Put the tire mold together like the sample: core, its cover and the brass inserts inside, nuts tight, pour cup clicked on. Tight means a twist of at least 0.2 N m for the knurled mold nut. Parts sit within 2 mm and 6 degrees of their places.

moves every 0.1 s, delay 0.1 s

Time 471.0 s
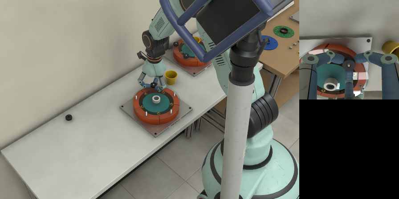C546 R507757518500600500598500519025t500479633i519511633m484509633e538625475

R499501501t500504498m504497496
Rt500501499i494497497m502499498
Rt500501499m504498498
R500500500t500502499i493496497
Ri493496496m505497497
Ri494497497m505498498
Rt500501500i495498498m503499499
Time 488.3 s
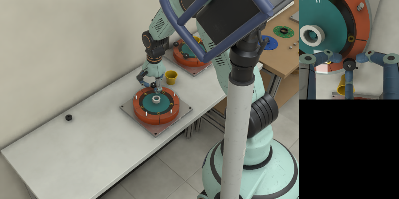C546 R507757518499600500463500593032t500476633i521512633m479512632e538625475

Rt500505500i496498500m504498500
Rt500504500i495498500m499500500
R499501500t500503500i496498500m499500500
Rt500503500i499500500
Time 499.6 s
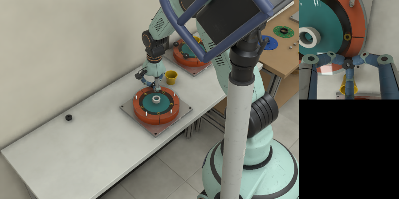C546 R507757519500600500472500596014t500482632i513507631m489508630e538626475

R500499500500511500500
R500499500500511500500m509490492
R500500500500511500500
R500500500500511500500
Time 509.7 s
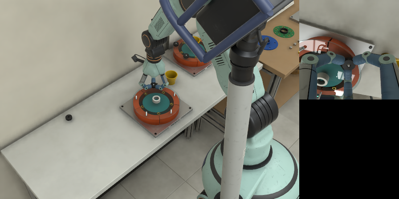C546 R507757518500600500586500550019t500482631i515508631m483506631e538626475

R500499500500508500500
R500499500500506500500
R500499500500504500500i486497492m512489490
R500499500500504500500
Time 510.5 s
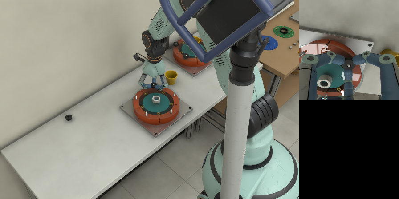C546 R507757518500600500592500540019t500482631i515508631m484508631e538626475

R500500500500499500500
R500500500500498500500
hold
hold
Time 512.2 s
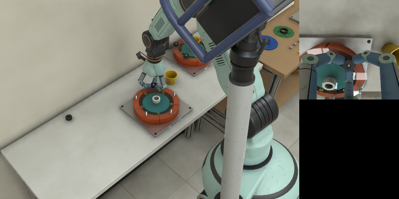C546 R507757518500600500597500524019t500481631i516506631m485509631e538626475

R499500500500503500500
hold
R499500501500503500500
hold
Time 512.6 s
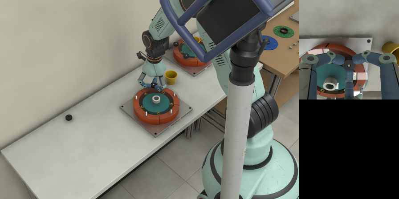C546 R507757518500600500598500521020t500482631i516506631m485509631e538625475

R500500501500503500500
hold
R499500501500503500500
hold
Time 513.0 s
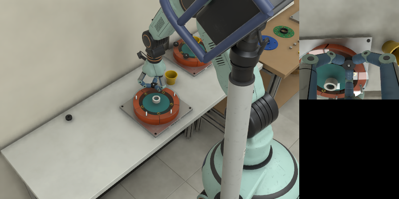C546 R507757518500600500598500519020t500481631i516506631m485509631e538626475

R500500501500503500500i484500491m510486490
hold
R500500500500503500500
R500500500500500500500
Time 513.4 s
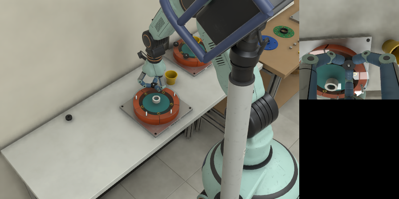C546 R507757518500600500599501516020t500481631i516507631m485509631e538626475

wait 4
Rt500508495i485499492m511488490
Rt500504498i493499497m505494496
Rt500499500i499500500m500499500
Rt500498500i502501500m498501500
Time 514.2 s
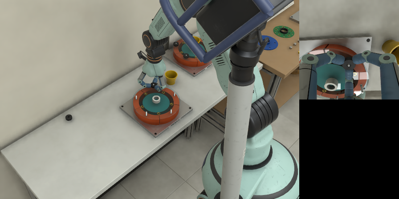C546 R507757518499600500598501517020t500481631i517506631m485509631e538625475

Rt500496500i503503500m496501500
Rt500493500i505505500m493503500
Rt500493501i505506501m492504501
Rt500496501m495503501
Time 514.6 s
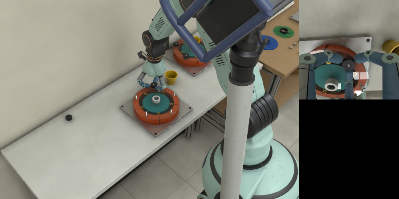C546 R507757518500600500599501517031t500475632i521510631m480511632e538625475

hold
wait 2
R500499500
R500497500
R500494500
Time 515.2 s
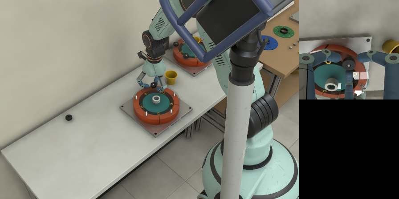C546 R507757518500600500599501516038t500473632i523513632m476513632e538625475

R500491500
R499487500
R498485499
R497486498
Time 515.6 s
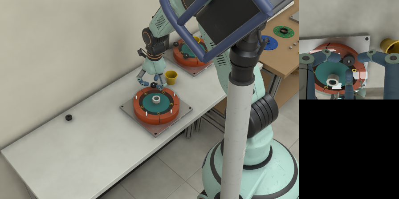C546 R507753518499600500599501516038t500473632i523513632m476513632e540623473

R496490498
R497495499
R499498499
hold
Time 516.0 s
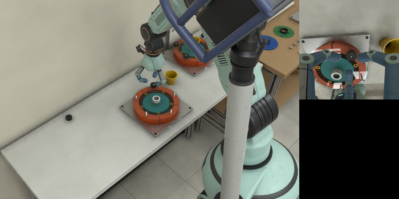C546 R505748518500600500599500516038t500473632i523513632m476513632e541621470

hold
hold
R498500500500499500500
R496499498500497500500
R493499497500494500500
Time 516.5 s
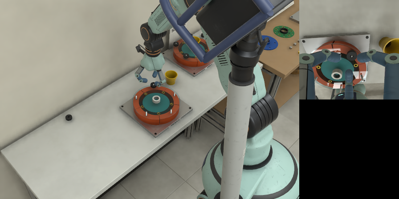C546 R505748517500600500599501517038t500473632i523513632m476513632e541621470

R491499496500491500500
R487499494501489500500
R484498493501486500500
R482498493501484500500
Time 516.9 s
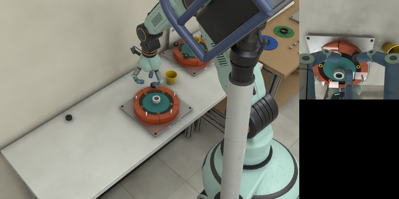C546 R501748515500600500596500529038t500473632i523513632m476513632e539622469

R480498493500483500500
R479498492500482500500
R479498492501482500500
R480498492501482500500
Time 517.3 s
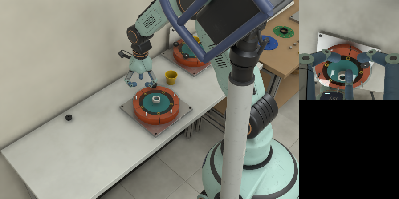C546 R493747512500600501585500552038t500473632i523513632m476513632e536623468

R479497492501482500500
R479497492500482500500
R480498492500482500500
R480498492501482500500
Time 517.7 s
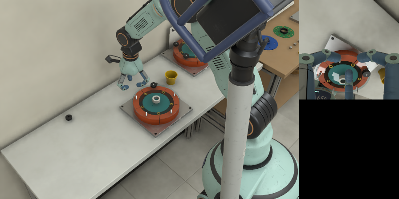C546 R484745509500600502568498574038t500473632i523513632m476513632e532624466

R480497491501482500500
R480497491501483500500
R479498490501482500500
R479499491500482500500
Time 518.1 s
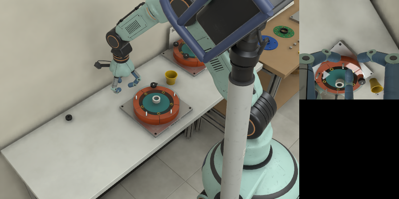C546 R475744505500600504546497589038t500473632i523513632m476513632e528625464

R478501491500482500500
R477503490501482500500
R476505488501482500500
R474507487500482500500
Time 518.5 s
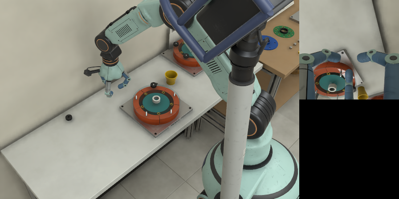C546 R465745501499600504519496598038t500473632i523513632m476513632e524628462

R473509487500482500500
R472508487501483500500
R472507487501483501500
R472508488501482501500
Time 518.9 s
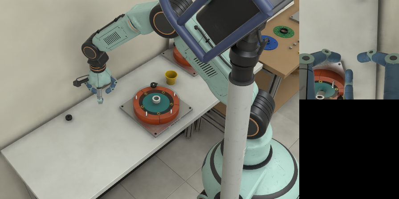C546 R453748495499600505493495600038t500473632i523513632m476513632e517633461

R472508489501482500500
R472509489501482500500
R472509488500482500500
R473509488500482500500
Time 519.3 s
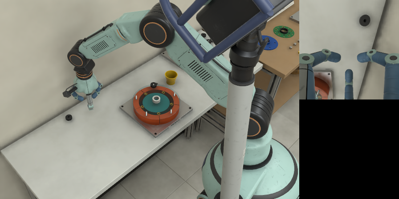C546 R441752490497600505466494594038t500473632i523513632m476513632e509641459

R473509488501483501500
R475509489501485501500
R478509490500486500500
R482509494500489500500
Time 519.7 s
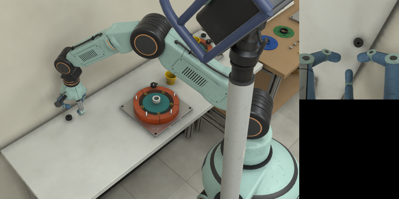C546 R429755485496600505443493582038t500473632i523513632m476513632e503649457

R485509497501492501500
R491509498500495501500
R495508500500497500500
R496507502
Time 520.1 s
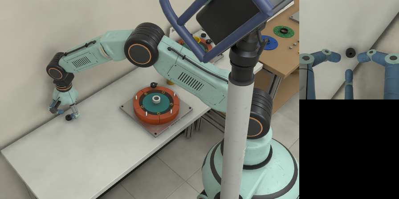C546 R423759483495600505433493574038t500473632i523513632m476513632e499655456

R497506502
hold
R499501501
hold
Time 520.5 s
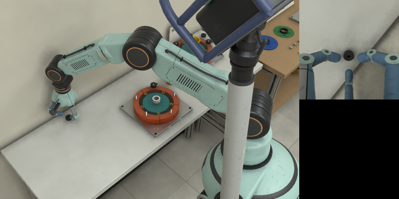C546 R422762484496600505432493573038t500473632i523513632m476513632e497658457

hold
hold
R500501500
R500502500
R500504500
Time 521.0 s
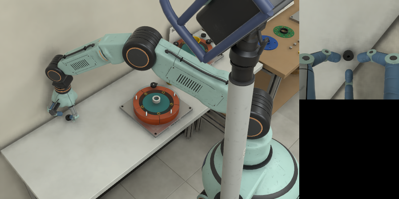C546 R421762484495600505432493573038t500473632i523513632m476513632e497659457

R501506500
R501508500
R501508500
R500508500
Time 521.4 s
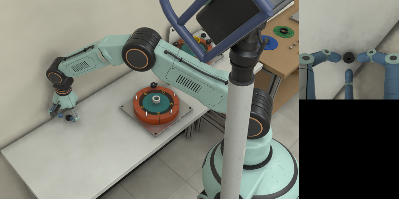C546 R422765484495600505432493573038t500473632i523513632m476513632e497660457

R500508500
R500507500
R500504500
R500503500
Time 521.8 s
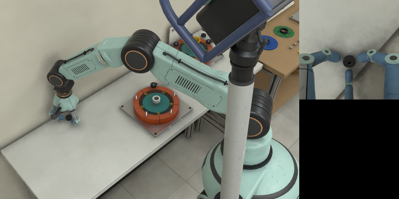C546 R422768484495600505432493573038t500473632i523513632m476513632e496662457

R499503500
hold
hold
hold
Rt500513500i490495500m510494500
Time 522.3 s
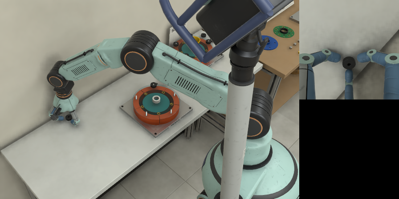C546 R422769484495600505432493573038t500473632i523513632m476513632e496662457

hold
Rt500512500i490494500m511494500
Rt500498499i499499499m501500498
Rt500499497i497498496m504498495
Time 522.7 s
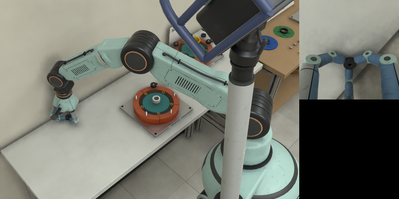C546 R422769484495600505432493573021t500483634i517510634m483509634e496662457

Rt500502496i494496494m507497494
R500500500i494497495m506497496
Ri495498497
Rt500502499
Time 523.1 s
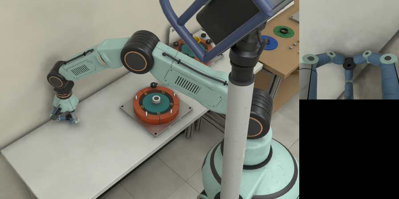C546 R422769484495600505432493573022t500481631i517509631m483509631e496662457

hold
hold
hold
Rm505498498
hold
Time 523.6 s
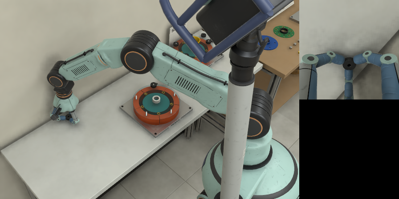C546 R422769484495600505432493573022t500481631i517509631m483509631e496662457

hold
Rm505498497
R501499500
R501496500500499500500
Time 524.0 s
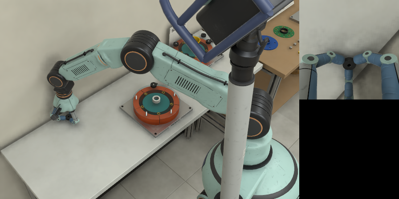C546 R422769484495600505432493573022t500481631i517509631m483509632e496662457

R502494500500498500500
R505491499500495500500
R508488499500493500500
R511486498500490500500
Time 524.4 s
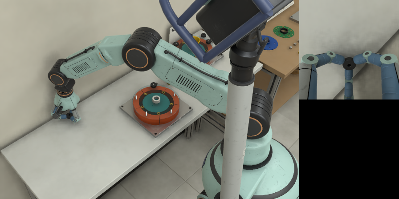C546 R423766484495600505428493569022t500481631i517509631m483509631e497660457

R512485498500486500500
R515484498500484500500
R517483498500482499500
R517482498500481499500
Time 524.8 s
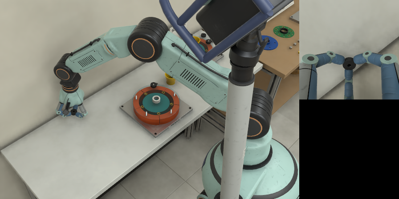C546 R429759483494600504416492553022t500481631i517509631m483509631e501651457

R517483499500481499500
R517486499500482500500
R517489499500482500500m505497498
R517492498500481499500
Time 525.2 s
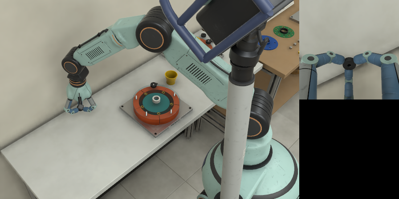C546 R436752482493600503404492527022t500481631i517509631m483509631e507641456

R517494498500481499500
R517496498500481499500m505498497
R517497499500482499500t500503498
R516498499500482499500
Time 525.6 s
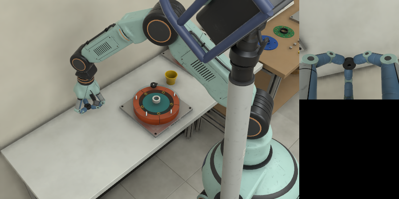C546 R443750481493600501400493502022t500481631i517509631m483508632e512635456

R516499499500482499500
R516499499500481500500
R517499500499481500500
R518499500500481499500t500502499
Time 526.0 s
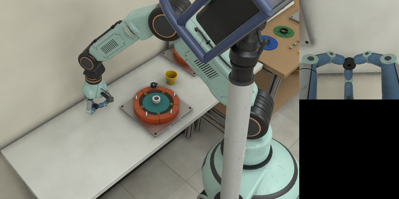C546 R451749481493600499405493471021t500482631i517509631m483508632e516631456

R519501500500482499500
R519501500500482500500
R519501501500481500500
R518500500500481499500
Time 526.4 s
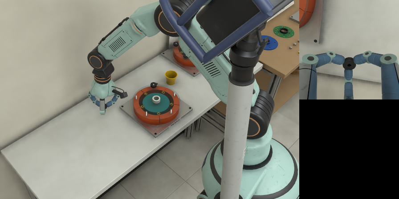C546 R459750481494600497417493445022t500481631i517509631m483508632e520628456

R517499499500481499500
R517499499500481499500
R518499499500481499500
R518499499500482500500
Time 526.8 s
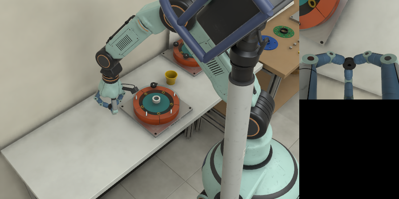C546 R467749481496600496436494424022t500481631i517509631m483508632e524625456

R517500500500482500500
R517499500500481500500
R517499499500481499500
R517499500500481499500
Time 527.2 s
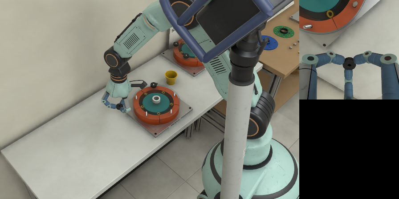C546 R475749480497600495460494409022t500481631i517509631m483508632e528622456

R517499501500482500500
R517500500500482500500
R518501499500481499500
R517500498500481499500
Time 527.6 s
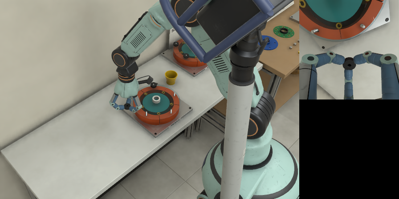C546 R482749480499600494487494401022t500481631i517509631m483508632e531620456

R517499499500481500500
R517499499500481500500
R517499499500481500500
R516499498500482499500
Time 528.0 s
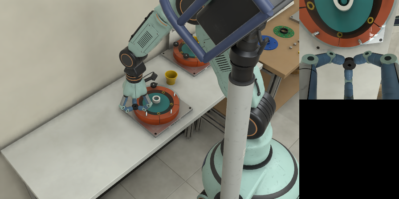C546 R489749480500600494512494401022t500481631i517509631m483508632e534618455

R516499499500483499500
R514499500500484500500
R513501500500486500500
R510503500501489500500m506499497
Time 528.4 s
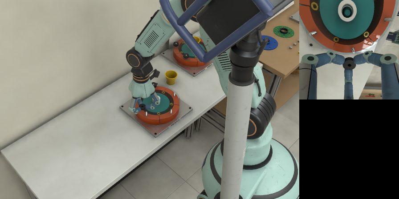C546 R496748479502600495540494408022t500481631i517509631m483508632e538616455

R508503500501492500500
R504504500500495500500
R502505500i495497498m505498497
R501505500
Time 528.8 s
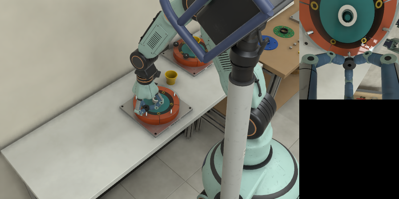C546 R499750479502600495549495413022t500481631i517509631m483509632e538615455

R500504500
R500503500i495498497
R500502500
hold
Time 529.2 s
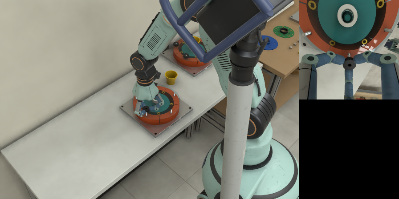C546 R499752479503600495549495413022t500481631i517508631m483509631e537616456

R500501500500499500500
hold
R500500500500500500500
hold
R500501500
R501502500
